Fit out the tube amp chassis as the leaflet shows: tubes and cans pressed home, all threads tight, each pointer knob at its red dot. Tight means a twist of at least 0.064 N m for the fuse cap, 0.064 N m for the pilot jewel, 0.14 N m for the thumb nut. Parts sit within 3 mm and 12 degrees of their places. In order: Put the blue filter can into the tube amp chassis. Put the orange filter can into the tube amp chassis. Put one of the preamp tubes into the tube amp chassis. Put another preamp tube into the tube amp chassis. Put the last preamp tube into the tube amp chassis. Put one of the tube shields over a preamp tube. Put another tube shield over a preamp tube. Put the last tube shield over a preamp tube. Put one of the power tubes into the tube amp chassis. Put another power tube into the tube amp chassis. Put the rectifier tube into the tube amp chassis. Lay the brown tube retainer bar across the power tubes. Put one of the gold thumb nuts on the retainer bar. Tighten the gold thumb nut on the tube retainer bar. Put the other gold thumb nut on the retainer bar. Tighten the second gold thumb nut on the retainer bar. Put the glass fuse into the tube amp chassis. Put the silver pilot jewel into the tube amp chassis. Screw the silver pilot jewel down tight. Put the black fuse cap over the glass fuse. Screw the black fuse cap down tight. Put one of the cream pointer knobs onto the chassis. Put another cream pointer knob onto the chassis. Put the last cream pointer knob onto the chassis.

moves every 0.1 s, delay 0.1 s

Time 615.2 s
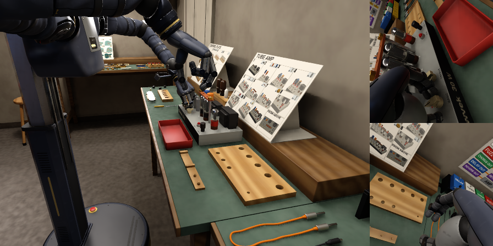C523 R505535397500600500600500507030t515524624i523569625m506570625r490540566l479539560e425489337 L501594535524597510462500593030t514476624i523430625m506431625r490458560l478460555e438503602

L500492500r500500502l500500502
L500485500r500501503
L500482500
L499484499r500500502l501500501
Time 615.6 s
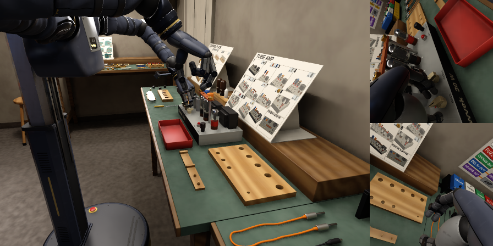C523 R505535398500600500600500507030t515524624i523569625m506570625r490540566l479539560e425489337 L501591535524597510462500593030t515476624i523431626m506431625r490459564l478460558e437502603

L499491499r500500501
L500497500
Ll500501501
hold
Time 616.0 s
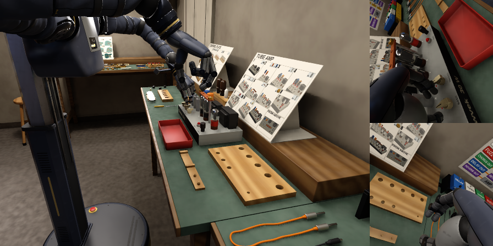C523 R505535397500600500600500507030t515524624i523569625m506570625r490540566l479539560e425489337 L501587534524597510462500592030t515476624i523431626m506431625r490460566l479460559e436500603

L500498500
L499489499
L496479499e493490504
L488469498e486487507
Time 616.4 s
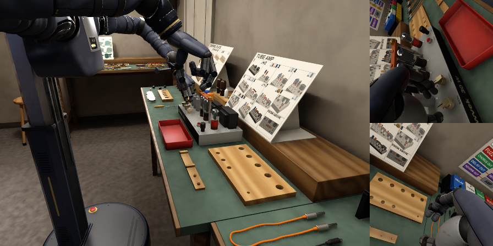C523 R505535397500600500600500507030t515524624i523569625m506570625r490540566l479539560e425489337 L501585534524597510462500593030t515476624i523431626m506431625r490460566l479461560e435499604

L480463496e479488510
L475460494e475491509
L474461494e475491508
L478467495
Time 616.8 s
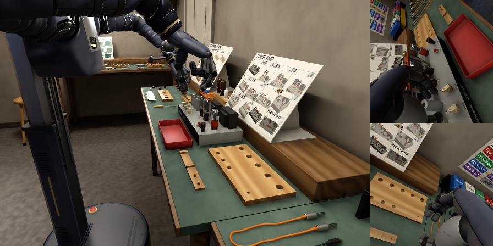C523 R505535397500600500600500507030t515524624i523569625m506570625r490540566l479539560e425489337 L494570533525596510462500593030t515476624i523431626m506431625r490460566l478461560e427495607

L484475495
L492486497
L497496499
hold
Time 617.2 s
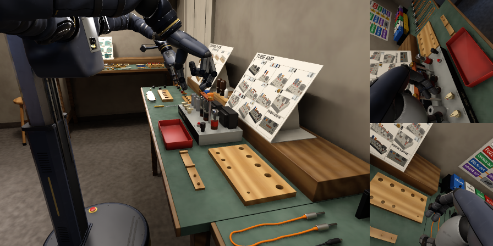C523 R505535397500600500600500507030t515524624i523569625m506570625r490540566l479539560e425489337 L486559531525596510462500592030t515476624i523431626m506431625r490460566l479461560e420493609

hold
hold
hold
hold
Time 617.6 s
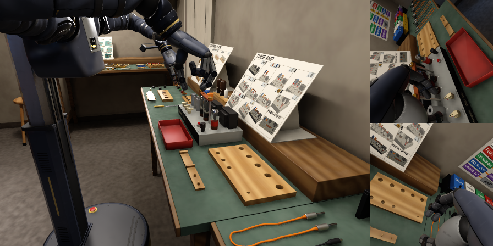C523 R505535397500600500600500507030t515524624i523569625m506570625r490540566l479539560e425489337 L486559531524597510462500593030t515476624i523431626m506431625r490460566l479461560e420493609

hold
hold
hold
hold
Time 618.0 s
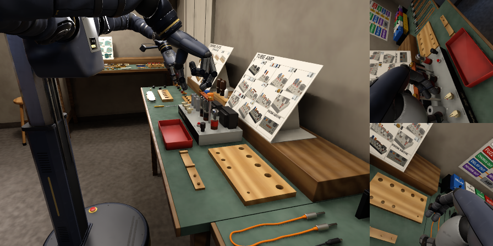C523 R505535397500600500600500507030t515524624i523569625m506570625r490540566l479539560e425489337 L486559531524597510462500593030t515476624i523431626m506431625r490460566l478461560e420493609

done
